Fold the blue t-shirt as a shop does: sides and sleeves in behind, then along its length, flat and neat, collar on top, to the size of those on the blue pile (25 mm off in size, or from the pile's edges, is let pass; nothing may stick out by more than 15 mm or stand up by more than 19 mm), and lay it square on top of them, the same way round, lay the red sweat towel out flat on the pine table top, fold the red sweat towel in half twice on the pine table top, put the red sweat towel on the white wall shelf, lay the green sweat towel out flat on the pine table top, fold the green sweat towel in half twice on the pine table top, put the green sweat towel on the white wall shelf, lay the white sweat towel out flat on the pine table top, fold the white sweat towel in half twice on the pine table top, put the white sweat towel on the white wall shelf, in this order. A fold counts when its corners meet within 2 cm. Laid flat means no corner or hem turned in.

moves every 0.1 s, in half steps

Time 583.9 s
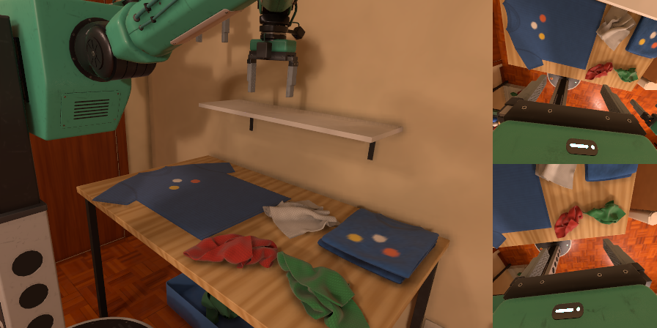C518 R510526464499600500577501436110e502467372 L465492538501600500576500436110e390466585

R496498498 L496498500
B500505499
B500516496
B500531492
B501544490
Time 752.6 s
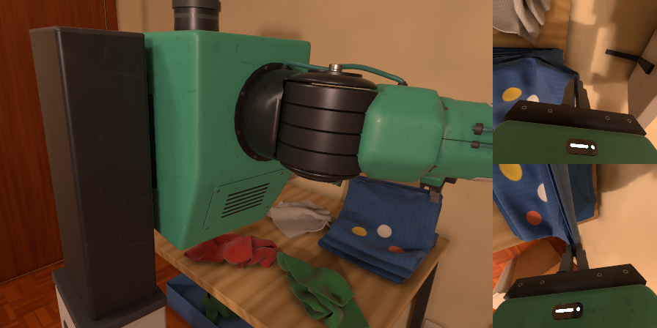C518 R627590456532589533561454564008e618527347 L582589499560551562535414537005e468604485

R462448462501500498500 L464448462503500499500
R462448462 L464448462e505498498
R463450460 L465450465e509496500
R463448460500500500500 L465450465e512498497
R463450460 L463450464501498498500e514500493
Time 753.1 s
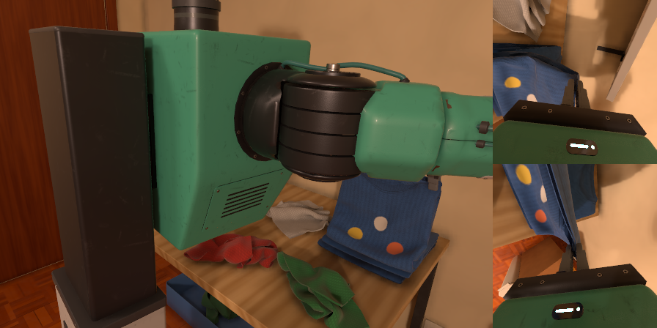C518 R617577446532588534561453564008e618521337 L572576489560550563534413536005e470604483

R463450460 L464450462e517498492
R461452459 L462452462e517498492
R459454458 L460456461503500499500e517498490
R457458457 L459460458
R455458454 L456460455e518510458
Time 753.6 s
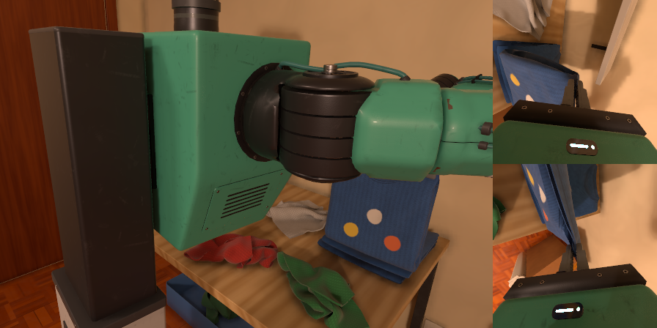C518 R607565435532588534561453564008e617516328 L562564478561548563533413535005e474604480

R452464451 L455464452e517522431
R455480452 L458482456e502528426
R461498459 L461498464e486528433
R472518475 L472518475e469530441
R482530486 L482530486e461530448
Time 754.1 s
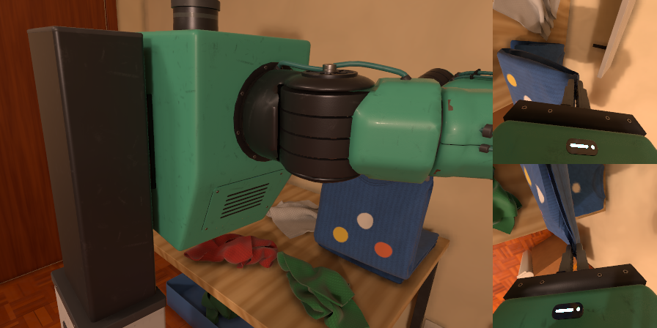C518 R598565425532588534561453564008e615515320 L553564468560549563534413535005e473611462

R490520493 L491522496e472518470
hold
L496498500
hold
hold
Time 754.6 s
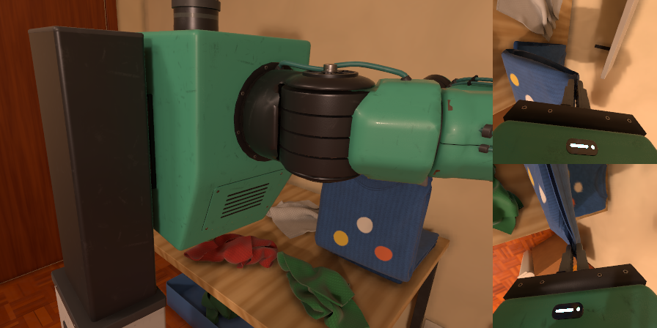C518 R598567424532589534561454564008e615517320 L553566468560549563534413535005e469613458

hold
hold
hold
hold
hold
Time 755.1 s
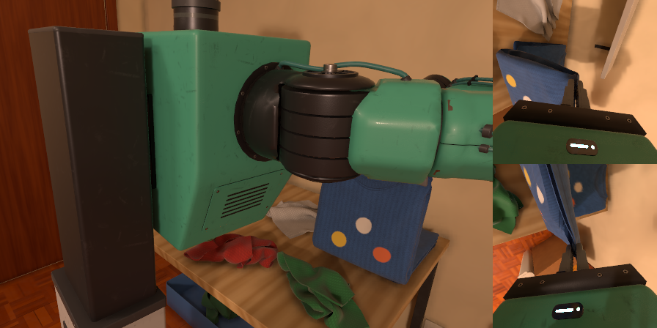C518 R598567424532589534561454564008e615517320 L553566468560549563534413535005e469613458

hold
hold
hold
hold
hold
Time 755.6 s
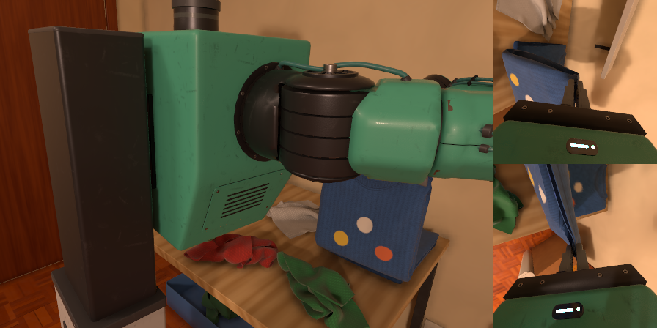C518 R598567424532589534561454564008e615517320 L553566468560549563534413535005e469613458

hold
hold
hold
hold
hold
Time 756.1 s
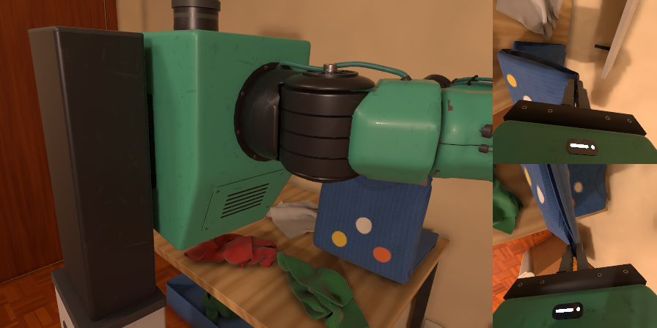C518 R598567424532589534561454564008e615517320 L553566468560549563534413535005e469613458

hold
R503498508 L502498510e499502493
R512500518 L511500520e499504487
R520502528 L520502528e502504481
R526504535 L526504535
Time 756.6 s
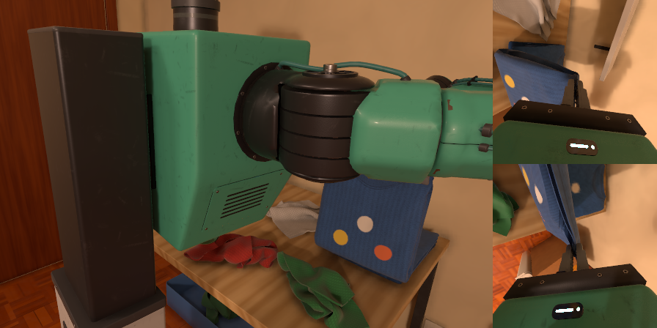C518 R601567429532589533561454564008e616517323 L557566472560549563534413535005e470613455

R530506537 L527508538
R530510535e505498524 L529512539
R530512535 L528514536e500496520
R530514535 L529516534e496494518
R528518532 L527520534e495496515
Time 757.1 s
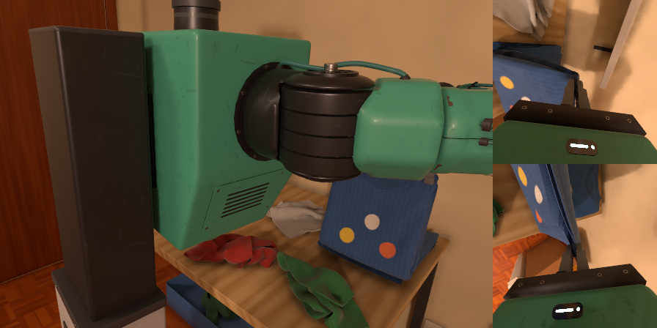C518 R610572439532589533561454564008e617517330 L565570482560549563534413535005e471612458

R526522531 L525524533e497500516
R527522529 L524524530e495498515
R526526531 L524528530e494498513
R525530528 L522532529498500499500e494500513
R521532527 L520534528
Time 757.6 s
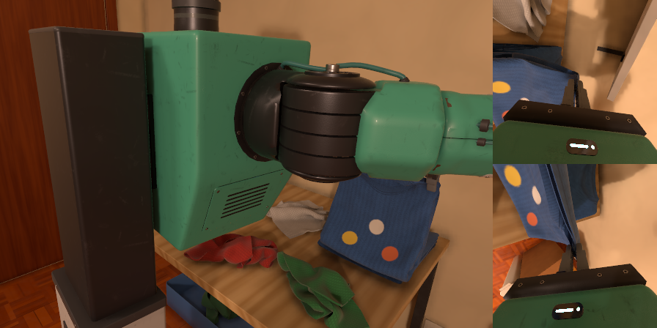C518 R618580447532589533561454564008e618520337 L573579490560550563534413536005e470612461

R522532525 L520534528
R522534525 L519534526500500500500
R522534525 L519536526
R521534527 L521536527
R521534527 L520536528500500500500e497496516
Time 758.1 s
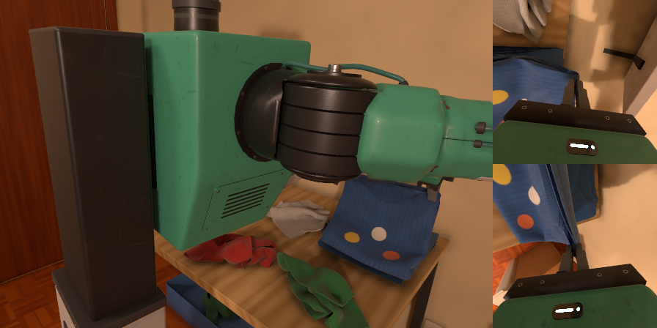C518 R624590454532589533561454564008e619525344 L580589497560550563534413536005e468612463

R522534525 L518534528e498494519
R522532525498500499500 L518536528
R522532525 L519536526500500500500
R522534525500500500500 L519534526
R522534525499500502500 L519536526
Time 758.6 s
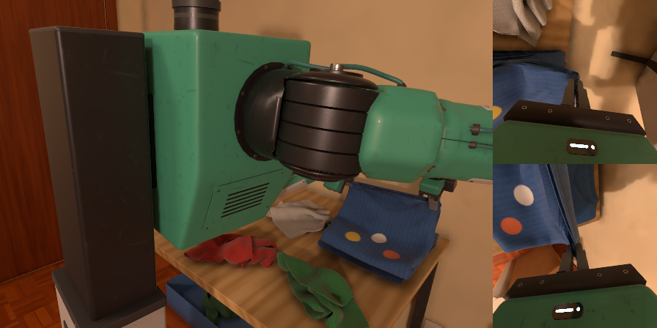C518 R631600461531589533562455564008e618530351 L586599505560550562535414537005e469611466

R522532525 L519536526498500499500
R522534525 L519536526e511492516
R522534525498500499500 L521534527500500500500
R522532525 L520532528499500502500
R522532525 L520532528496500505500
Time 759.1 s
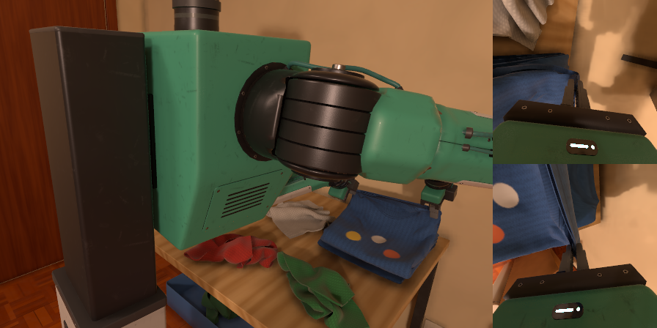C518 R637610469530590531562457565008e617535360 L592608512559552561536415538005e471610468

R524530526500498500500 L521532527493500506500
R526530526 L522532529492500508500
R525530528498500499500 L522532529492500508500
R525528528 L522530529492498508500e531478520
R525528528500500500500 L522530529491498507500
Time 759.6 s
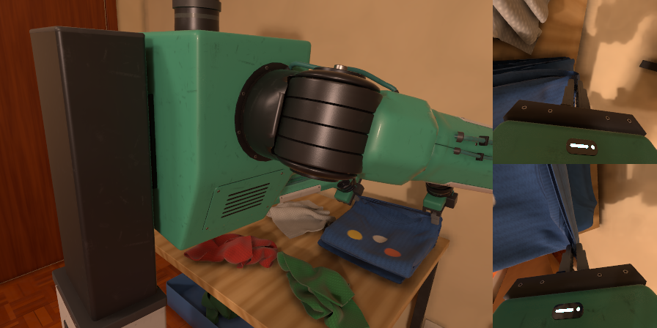C518 R644619477529591530562458566008e614540370 L600617520555561558542420544005e478605472

R524528526499500502500 L521528531489500510500
R524526526497500501500 L522528529488500512500
R519520521 L516524524489500510500
R513516515498500499500 L510516517490500509500
R506506507 L502506510
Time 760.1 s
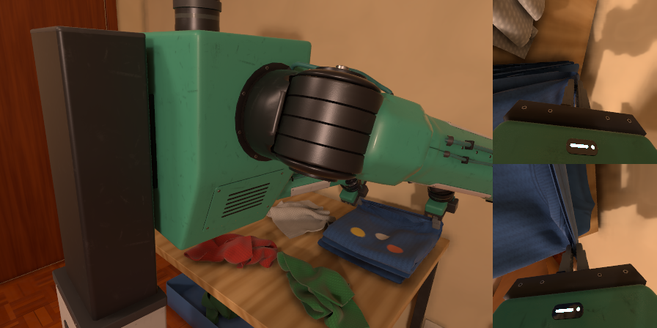C518 R649625483528592529563460567008e609545380 L605624526549571551548429551005e487599475

L498500504
R499496497
hold
hold
R502500501500500500500 L498502504498498504500
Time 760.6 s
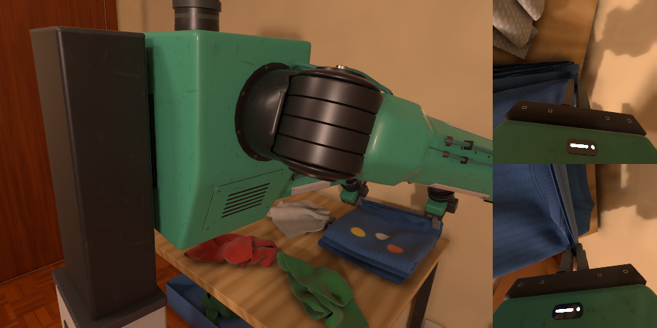C518 R650625483528592529563460566008e609545381 L605624526549571551549429551005e488599475

R503504503499500502500 L501506507495498507500
R506508507497500501500 L504510511492500508500
R509510508497500501500 L504512511489500510500
R509510508497500503500 L506512511488498512500
R508510508 L506510511488498512500
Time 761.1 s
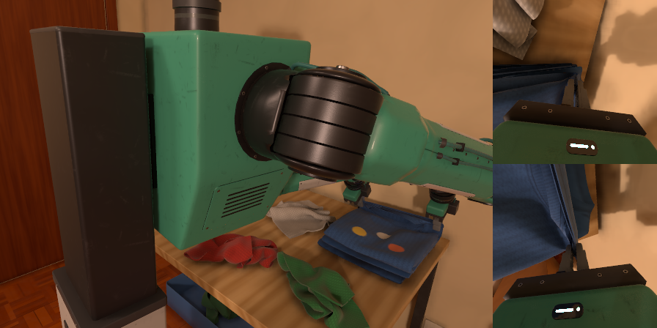C518 R652629485525593527564463567008e606548386 L608628528542579544554439558005e494594477

R506510507497500501500 L504508511488500512500
R507506505 L504508511489500510500
R505504504498500499500 L501506507490500509500
R503502503 L498502505492500508500
L496500505
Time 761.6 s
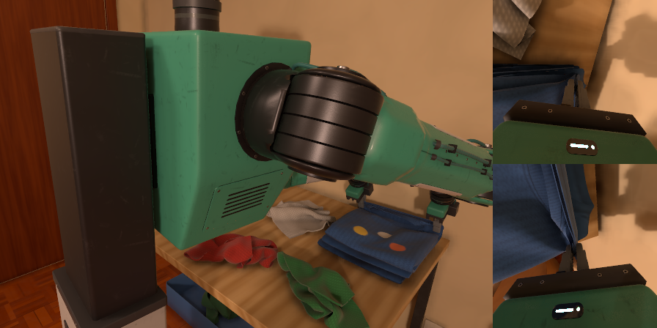C518 R654631487524593526564464568008e603549391 L609629530536586537559448562005e500587479

L497500503
hold
hold
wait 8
R499498497500500500516 L496498500500500500517
hold
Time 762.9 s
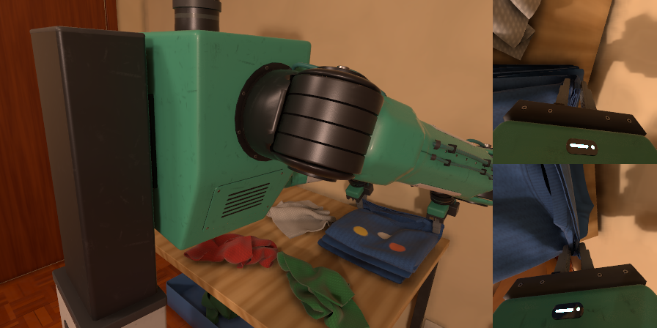C518 R654631487524594526565465568024e603549392 L609630530536586537559448562022e501586479

hold
R496496498
hold
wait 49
R496494500 L497498503
hold
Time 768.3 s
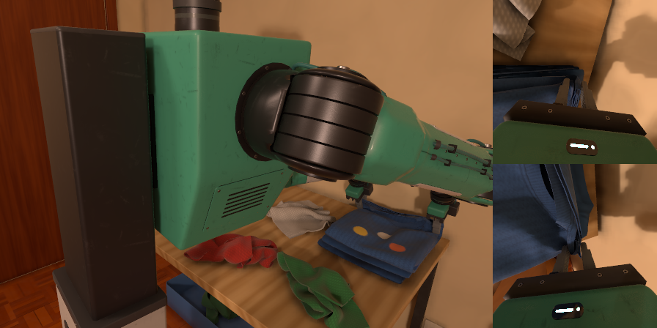C518 R654631487524593526564464568024e603549391 L609630530536586537559448562022e500586479

hold
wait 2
R501494503501500498500 L501496503
R504492506502500495500 L504494506503500497500
R507490509505500493500 L508490512507500494500
R510486513507500494500 L509488515507500494500
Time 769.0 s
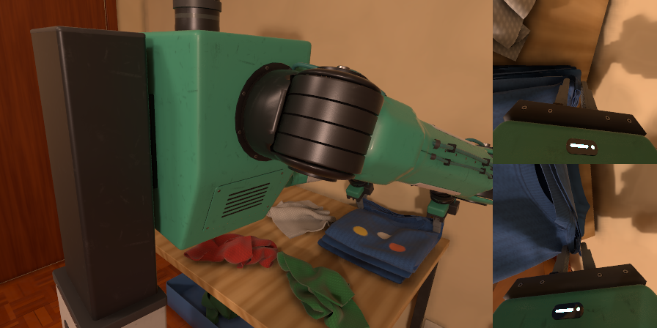C518 R655630489527592528563461567024e603549392 L610629532538584539558446561022e501586479

R511484514507500494500e491492516 L511484514508500492500
R510484513508500492500e494494513 L512484512508500491500
R508482512508500492500 L510484513511500490500
R507484509508500492500 L510482513512500488500e496498509
R509482510508500492500 L509482510512500488500
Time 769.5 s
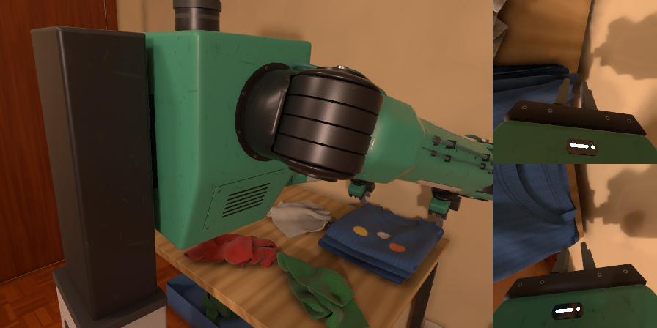C518 R659626492532588534561453564024e603547393 L614625536545577546553436556022e500586480

R507480509508500492500 L508482512512500488500
R504484506507500494500 L506484507510500491500
R503488503504500495500 L503488503507500494500
R500492500 L500492500504500495500
hold
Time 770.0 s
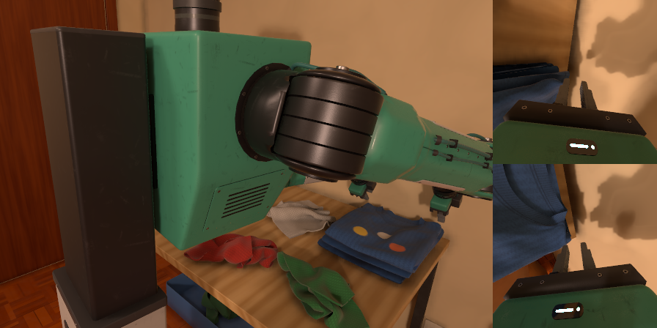C518 R661623494536585538558448562024e604547392 L616622538550569552548428551022e499587481

L496498500500500500500
hold
L498498499
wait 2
R491496496500500500476 L495498491497500501478
R486496492497500501500 L495498482497500503500
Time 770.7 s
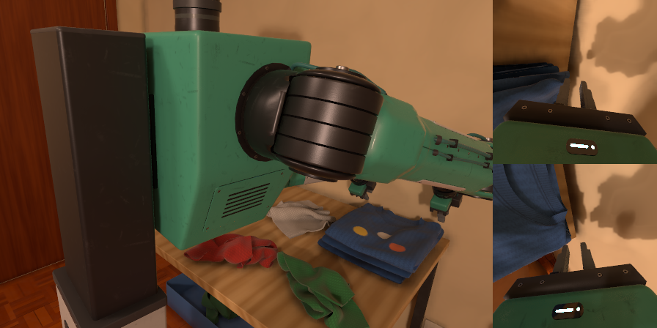C518 R660623494536585538559448562013e604547391 L616622537550570551548429551010e499587481

R481498489496500505500 L494500473496500505500
R477498488493500506500 L494500469493500506500
R475498487492500508500 L494502469493500506500
R475498487492500508500 L492502473493500506500
R475502487492500508500 L490504474492500509500
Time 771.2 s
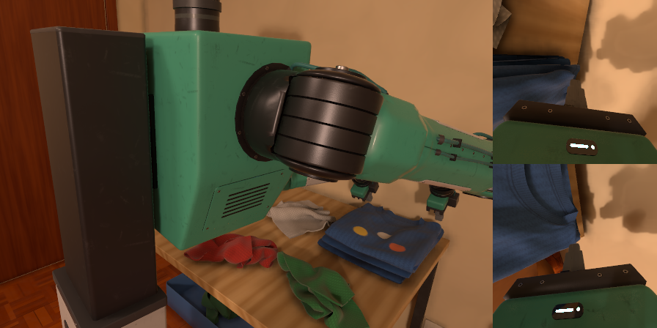C518 R655623491531589533561455565000e605546389 L615623530546575547552434555000e499588478

R475506487492500508500 L488506477489500510500
R477514488492500508500 L489514480486500511500
R482520490492500508500 L489518484488500512500
R489524495 L493520491492500509500
R495524498497500503500 L495522498493500506500
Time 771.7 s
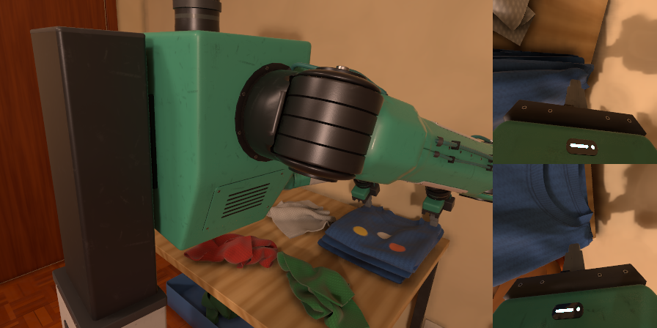C518 R651628489526593527564463567000e604548390 L613628525538584539558446561000e502586476

R495522498 L496518500496500505500
R496514498 L496512500497500503500
L496506498
R498498499
hold
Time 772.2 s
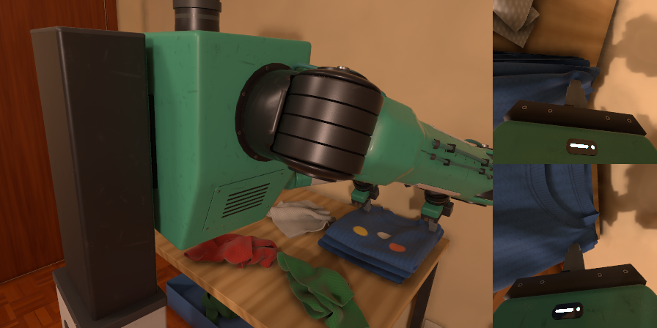C518 R651632489525593526564464568000e602550392 L612631525536586537559449562000e503585476

R496498498
hold
R498498499 L499498502
R499496502 L500498504
R498496504 L502498505501500498500
R499496502 L503496508
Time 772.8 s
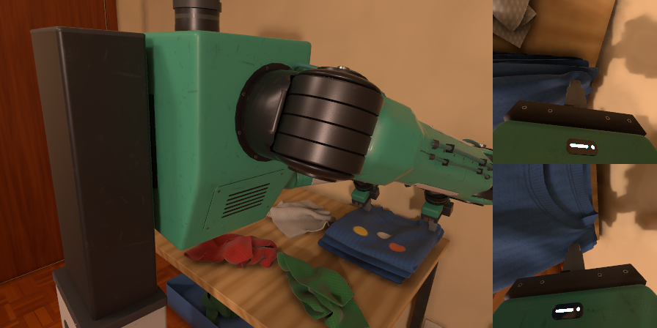C518 R651632489525593526564464568000e602550393 L613631526536586537559448562000e504585476

R501498503501500498500 L505496509503500499500
R501498503 L505498509
R499496502 L502498505501500498500
R500496500 L500496504
R498496499501500498500
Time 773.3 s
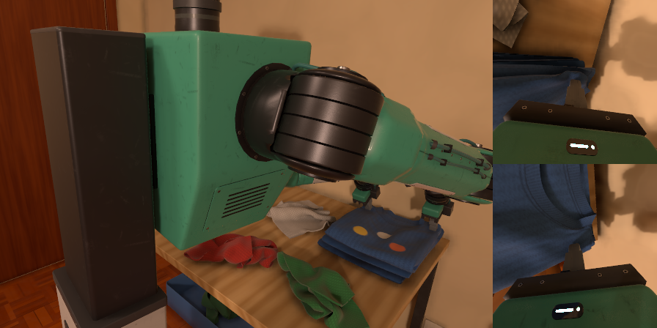C518 R652632490526593526564463568000e601550394 L615631528537585538558447562000e505583477

hold
hold
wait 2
R496500498 L497502501
R496504498 L497506501
R496508498 L498506499
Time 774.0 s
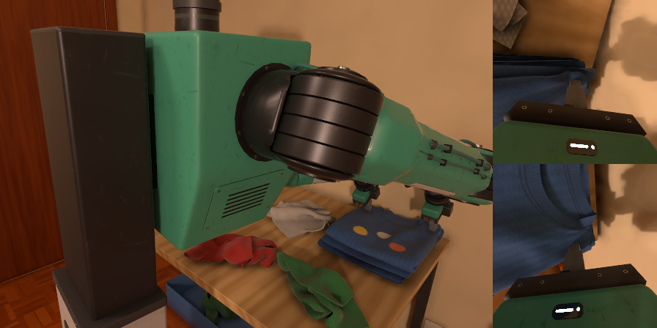C518 R652633490526593527564463568000e601551394 L615632528537585538558447562000e505582477

R496506498 L496506498
R496502498
hold
hold
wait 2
R498498499 L499500502
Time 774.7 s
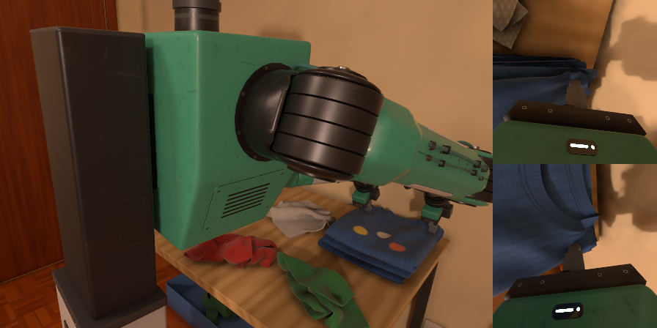C518 R652634490526593527564463568000e600551395 L615633528537585538558447562000e505583477

R498500499
R499502502 L500502504
R501500503 L503502508
R501498503503500499500 L503500508501500498500
R503498503 L503500508503500499500
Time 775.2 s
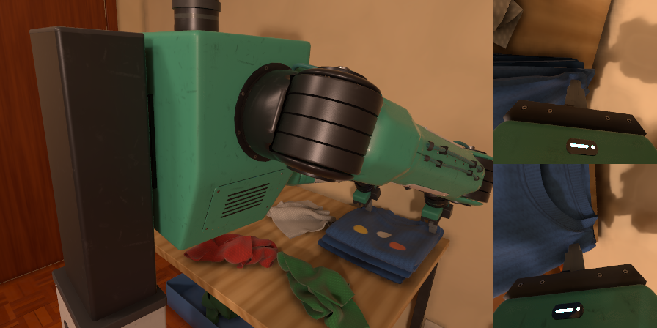C518 R653635491526593527564462567000e599552396 L616633529537585538558447562000e507580477

L501500507503500499500
R499498502501500498500 L499500506
R499498502
L497500503
hold
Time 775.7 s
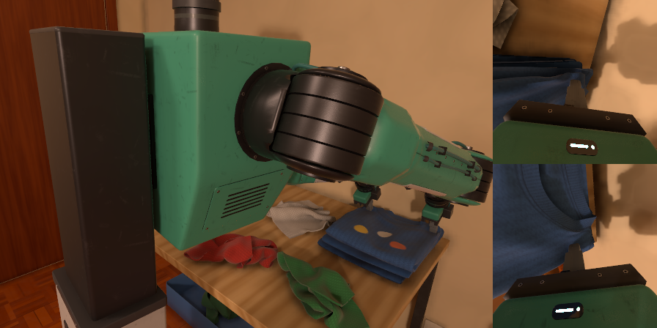C518 R653635492527592528563461567000e599552397 L617633530538584539558446561000e508580478

R496498498
hold
R496498498500500500540 L497500501501500498540
R496492498 L497496501
R496484498501500498500e504490502 L496488500504500495500
R495478496e507484494 L491486496508500492500
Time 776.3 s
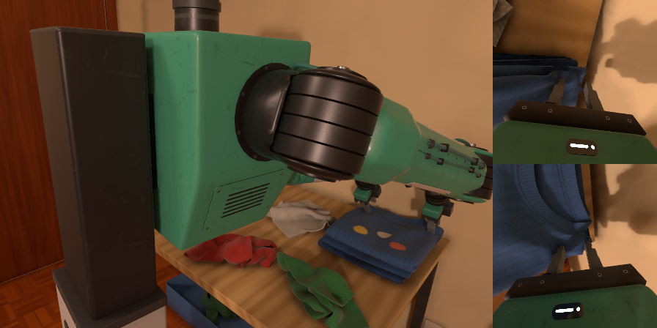C518 R653632492527592528563461567040e600551396 L617630531541582541556442559039e507581478

R495472496503502499500 L488484493510500491500
R497468497506510501500 L492478494515506496500e480518506
R497474497508522506500 L492478494520518504500
R497480497509528508500 L493482497522524510500
R497484497511530509500 L493486497521526511500
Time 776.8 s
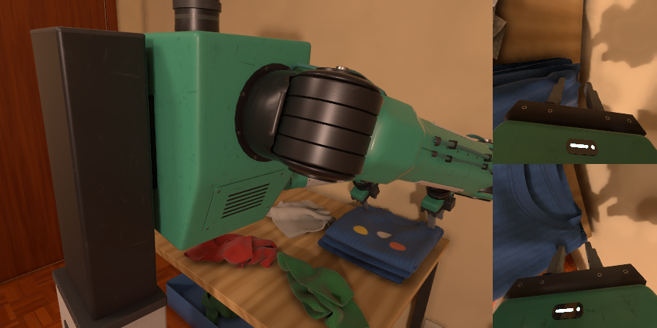C518 R653626491529591530575459553040e603547392 L615626529545575548564435541040e500587479

R499484493510532511500 L492486499522526514500
R499486493510532511500 L493486497523526512500
R501488494511532509500 L493488497523526512500
R501490494511532509500 L491490496521526511500
R500490496511532509500 L493490497521526511500
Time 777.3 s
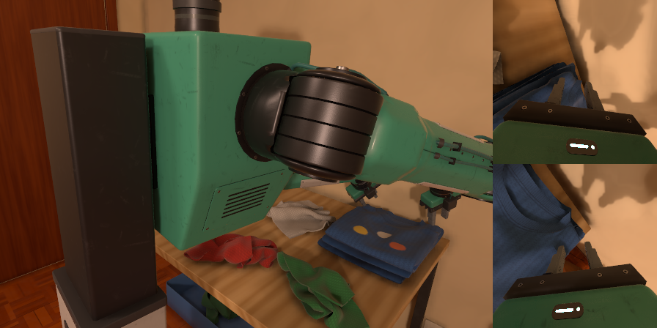C518 R654624490529591530590464523040e605547389 L614623528549570552578438509040e495589482

R501492494511532509500e498498504 L492492499521526511500
R499494493510532511500 L495492498520524513500
R498494495510532511500 L494494499521524518500
R497494497510532511500 L495496498518524519500
R500494496510532511500 L493496497518526519500
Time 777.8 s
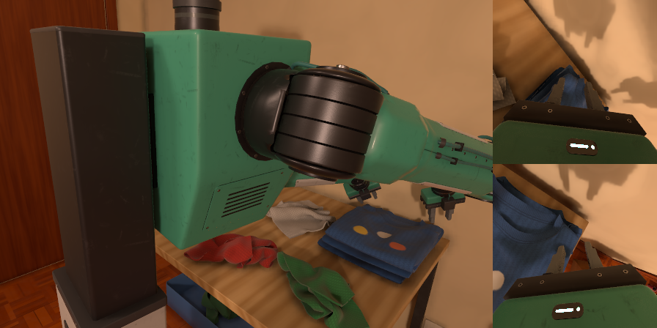C518 R655623489529591530596473490040e606547388 L613622528551567553585452479040e492589487

R500496496511532509500 L492496499518524519500e496486524
R497496497511532509500 L494494499518524519500
R497496497510532511500 L495494498518524519500
R500496496510532511500 L495496498518524519500
R500496496510532511500 L495496498518524519500
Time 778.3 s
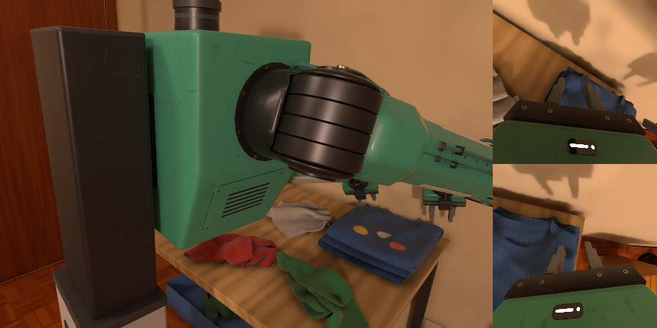C518 R655622488529591531590485459040e606548386 L612621528551567554584473453040e490586492

R500496496510532511500e497500507 L494496499517524521500
R500496496510534511500 L495498498517524521500
R499494497511532509500 L495498498518524519500
R497496497509528508500 L495498498515522515500
R497498497508522508500 L496498500512516512500
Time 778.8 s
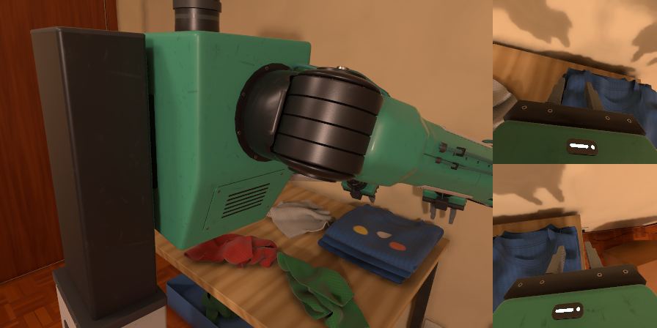C518 R655622487529591530575498434040e606548386 L611621527552567553574496433040e489584497

R496498498505514504500 L496498500508510508500
L498498499
R498496499
hold
R498496499500500500504 L496498498500500500504
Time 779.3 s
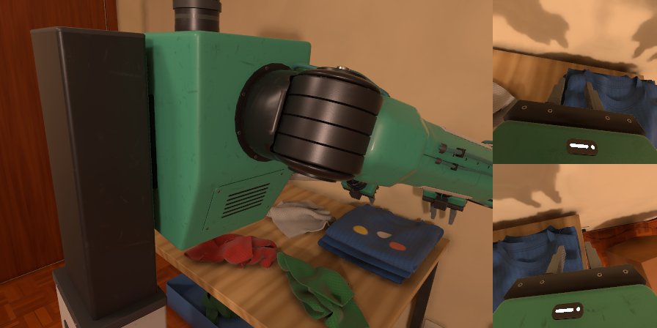C518 R656622487529591530572500431040e606548386 L611621527551567553572499431040e489583497

R496498500 L498500499498498504500
R496500505496500498500 L501502503497498507500
R496506509495500498500 L507504505497498512500
R495510511493502497500 L509508508495496515500
R493514510490502498500 L508512506494496519500
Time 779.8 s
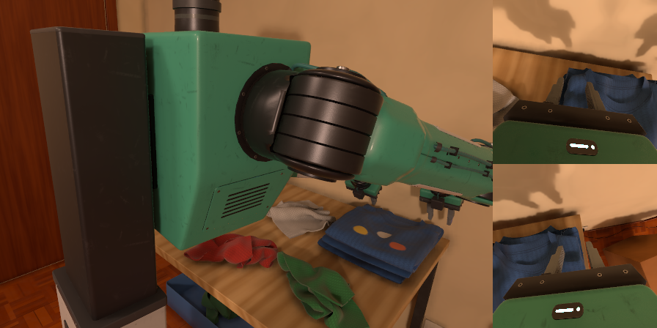C518 R655624490531592526572496431044e604549390 L613623529543574552574505433044e494580495

R495514507488502497500 L504514506493496521500
R497516503491502496500 L502514505492496518500
R497516501495502496500 L501514503493496512500
R498518499 L499518502492498508500
R499520497498500499500 L498518499493500506500
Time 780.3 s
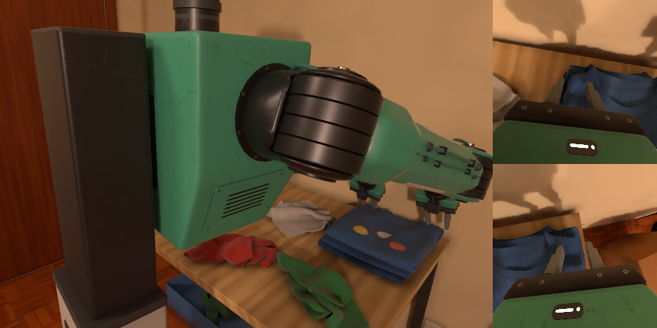C518 R655630491533592520571490430044e599551398 L614629530531582548574510434044e504574491

R498520499 L498518499493500506500
R496516500 L496514498494500504500
R496508498 L496506500
L496500498
hold
hold
